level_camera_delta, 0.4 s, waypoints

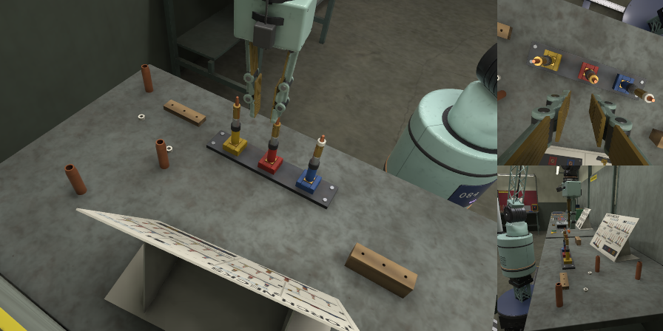R 66 473 563, 2 100 -1, 93 -2 -36, 33. Base. Camera 699, 5 76 65, 100 -6 0

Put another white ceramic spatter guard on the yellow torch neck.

R365567541501486503503 B500500500
